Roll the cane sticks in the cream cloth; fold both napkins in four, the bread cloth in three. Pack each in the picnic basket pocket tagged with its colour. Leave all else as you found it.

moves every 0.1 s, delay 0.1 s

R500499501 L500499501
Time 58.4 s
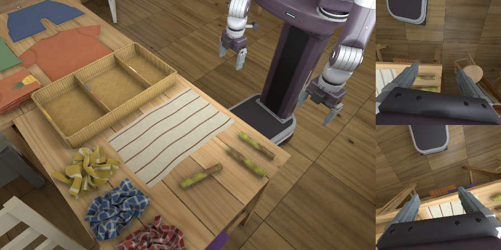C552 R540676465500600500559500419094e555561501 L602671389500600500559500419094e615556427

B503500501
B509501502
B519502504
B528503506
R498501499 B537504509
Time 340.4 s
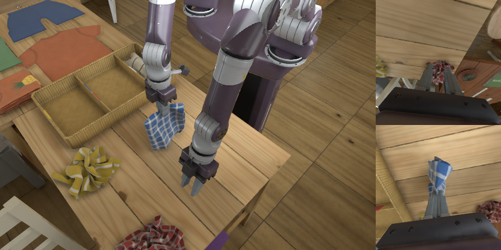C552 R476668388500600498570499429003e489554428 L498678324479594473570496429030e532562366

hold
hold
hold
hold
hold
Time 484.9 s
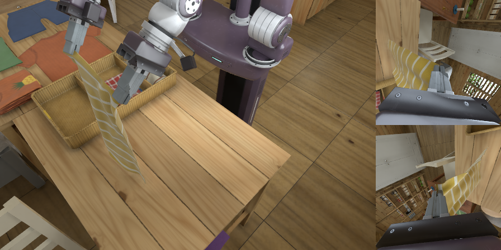C552 R425600376466568436550571549002e479539471 L462600339445567449452426453002e542539412

hold
hold
hold
hold
hold
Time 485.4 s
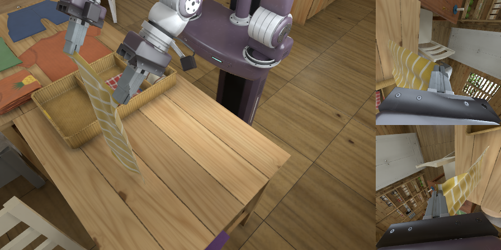C552 R425600376466568436550571549002e479539471 L462600339445567449452426453002e542539412

hold
hold
hold
R502501503501501501500 L503501502
R503502504 L504503503501500499500
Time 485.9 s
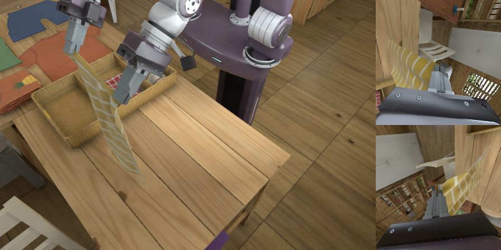C552 R425600377466569436550571549002e479539471 L462600339445567449452426453002e542539412

R506504506501501499500 L507505505
R508507509501500498500 L510507508501500498500
R510510512502500498500 L512509510502499498500
R512510514502500498500 L514510512502499498500
R514511515503500497500 L516510513502500497500
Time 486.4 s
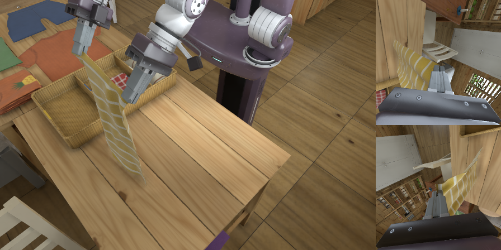C552 R429603380467571438552569551002e480539473 L466604342447569451451428451002e544539414

R515510516503500496500 L517511514502500497500
R517511517504500496500 L517511515503500497500
R517510518504500497500 L517510515503500497500
R518510518503500497500e504499506 L518510516503500496500e507493507
R518511519503500497500 L519511516503499496500e507492507
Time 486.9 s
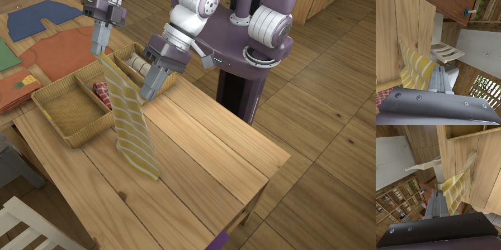C552 R437609389471576442555563554002e483537478 L474610350450574455447433448002e548537419

R517511519504500497500 L519512516503499496500
R517513518504500496500 L519513517503500496500
R517514517504500496500 L519514516503500496500
R517515517505500496500 L519516516503500496500
R517516517505500496500 L519517515504500496500
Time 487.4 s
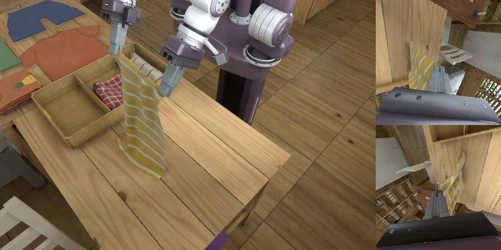C552 R446615397476581446559556558002e487536483 L483616359455579459443439445002e553535423

R517517517505500496500 L518517515504500496500
R517517518505500496500 L518518515504499496500
R517517517505500496500 L518517515503499495500
R516518516505500496500 L517518515503500495500
R515519516505501496500 L516519514504500496500
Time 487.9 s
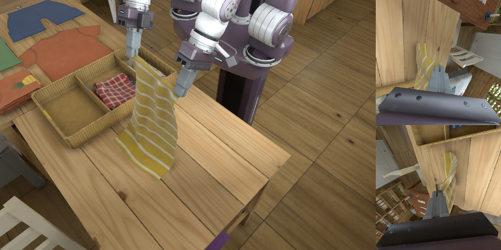C552 R455624406481586453563547562002e489536485 L492625367460584463440446441002e556535426

R514520515504501497500 L515520513504500496500
R513520513504500497500 L514520512503500496500
R512520512504500497500 L514521511503500496500
R511520512504500497500 L513520511503500497500
R510518511504500497500 L512518510502499497500
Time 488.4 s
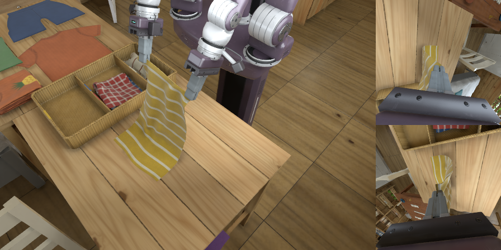C552 R462635412486590459565540564002e489536484 L499636374465589469436454438002e556536425

R508516510504500498500 L510516508502500497500
R506512507 L507511506502500498500
R504508505502501499500 L506507504
hold
R501501502 L502501500500500499500
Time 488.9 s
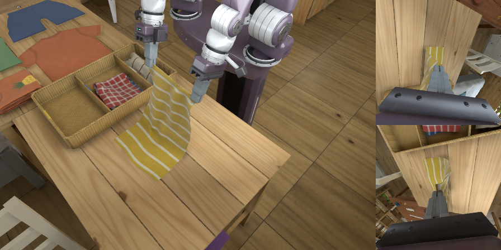C552 R465641416488592463567535566002e488538482 L502642378468590471435457437002e554537424

hold
hold
hold
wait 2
R498501500 L499501499
R496501498 L497502497
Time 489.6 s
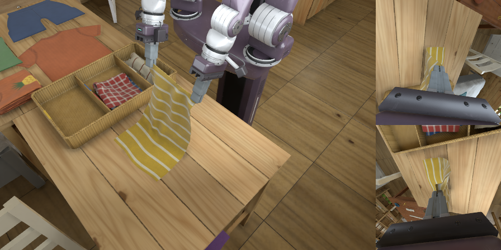C552 R465641416488592463567535566002e488538482 L502642378468590472435457437002e554537424

R492502496501500501500e495500490 L494502495e490500491
R489503494e496500492 L491502493e486498488
R486503491501501501500e492502486 L488503491501500499500e491499492
R484503490e495502491 L486504490e484502487
R483504489500501501500e490504485 L486503489e488500490
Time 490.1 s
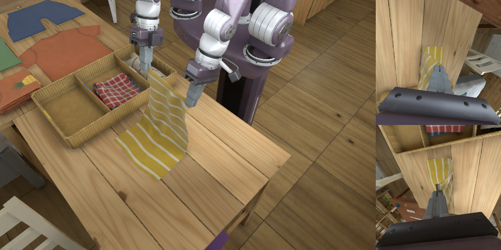C552 R460642412487593465567534566002e486538477 L498643374469591472435459437002e549537420

R482504489e494502490 L486503489e484503487
R483505490501500502500e490505484 L486505489501500500500e491502492
R484506490e494503490 L486506490e484506486
R485509490501501501500e489507483 L487508489501500499500e490503491
R485510490e493504489 L487510489e481507485
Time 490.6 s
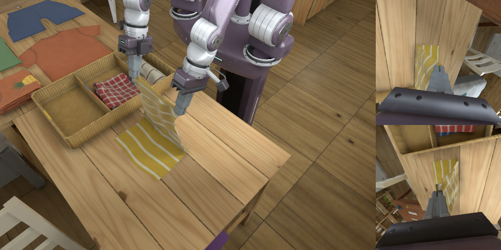C552 R452645405485593465566535566002e481541470 L490646368469592474434460436002e542539413

R486512490501501500500e488509483 L487511488501500499500e488504490
R486512490502501500500e492506489 L487512489501500498500e481509484
R487512490e488511483 L487513489e487506490
R486512490502500500500e493506490 L487513489500499499500e481511485
R486513490e488512483 L488513489501499499500e489506491
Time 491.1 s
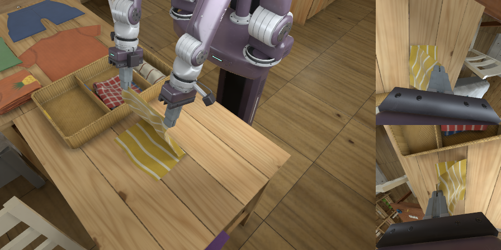C552 R444651399485594468567533566002e475546461 L482652362472593475433463435002e533544406

R486513490502501500500e492508489 L487513489501500498500e482512485
R487512490e489513484 L487513489501500498500
R487512490502501500500 L488513489501500499500
R487513490 L489513489501500499500
R488515491501500500500 L490514489
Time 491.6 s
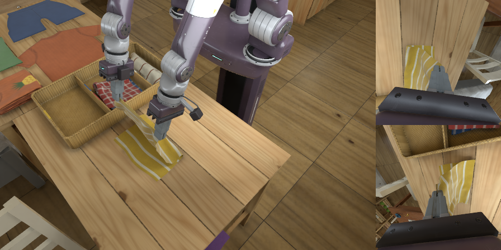C552 R437658393485595471568531566002e470553453 L475659356474594478433466434002e524550398

R489515491501500500500 L490514489501500499500
R488515491502501500500 L490515490501500498500
R488514491502501500500 L490515490
R489514491 L490515490500500499500
R490514491501500500500 L491514490501500499500
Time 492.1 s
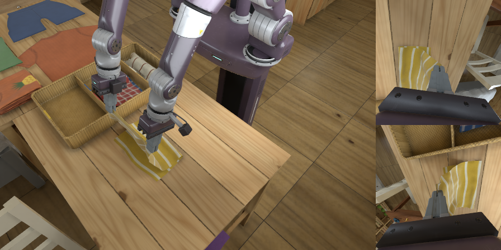C552 R431666387486596474569528567002e464561445 L469667350477595480432469434002e517558392

R490514492 L491513491501499498500
R491513492501500500500 L492513492
R491512492501500500500 L492513492500500499500
R492511494501500500500 L493511492
R493509495 L494509494
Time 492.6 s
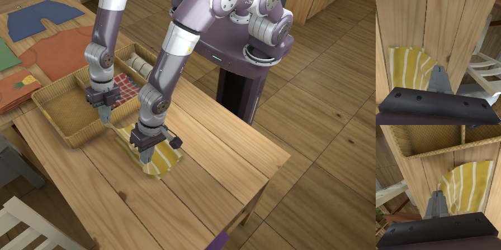C552 R426673382487596476569527568002e460569440 L464674345479596481431472433002e512566387

R495506496 L496506496500500500500
R497504499 L498503498
R499502501501500500500
L501500500
R500500501
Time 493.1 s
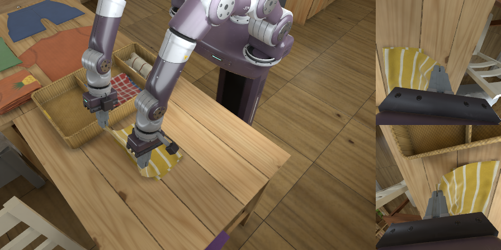C552 R424676380487596477569526568002e459573438 L462677343479596481431472433002e510570385

hold
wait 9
L501500501
R499501501 L501501500
R498502500 L500502500
R497503499 L500503500
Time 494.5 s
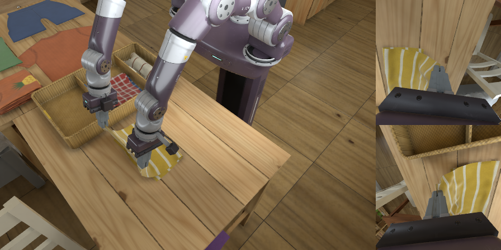C552 R424676380487596477569526568002e458574438 L462677343479596481431472433002e510570385

R496504498 L501504500
R497505499 L501504500
R499504501499501501500 L503504501
R502504504 L505504503499500500500
R506503508498500501500 L508503506498500501500
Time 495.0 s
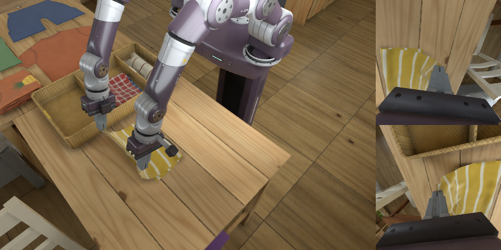C552 R422678378487596476569526567002e457576437 L462679342479596481431472433002e509571384

R509503511498499501500 L510503509498500502500
R511503514498499502500 L511503511498500503500
R512504514497500502500 L512504511497500503500
R514506515496500502500 L513505511497500503500
R513507516496500503500 L514507512497500504500
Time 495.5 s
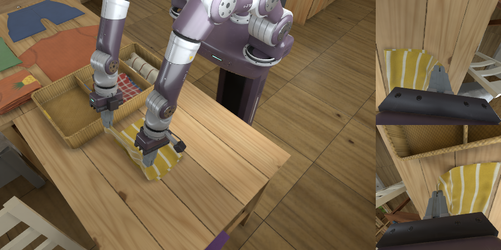C552 R427680383484595472568531567002e460573439 L466681347475594478433466434002e511569386

R510506515496500504500 L513507511497500504500
R511506512496499502500 L512506509497500503500
R511506510496499501500 L511505508497500503500
R511507512496499501500 L512507509496500504500
R512509515495499502500 L514508511496500504500
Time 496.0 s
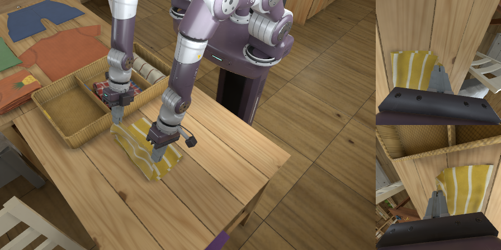C552 R433683389480591464566540564002e462571441 L471684352468591473435458437002e512569388

R512510515495499503500 L514510512496500504500
R512511515495499503500 L514511511496500504500
R512512515495499502500 L514512511496500504500
R512512515496499502500 L514512510496500504500
R511512515496500502500 L513512510496500504500
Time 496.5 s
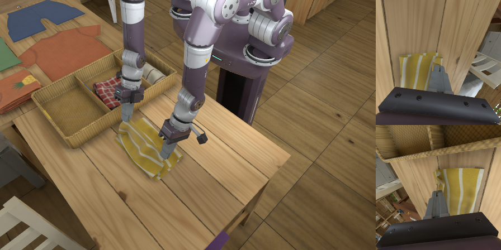C552 R439688396478587455563548562002e464573442 L478689358461586467438449440002e513572388

R511512515496500502500 L512512510496499504500
R510512514497499502500 L511511509497499503500
R509512513497499502500 L511511508498500503500
R508512511 L511512507498500502500
R508512510499500501500 L510511506498499502500
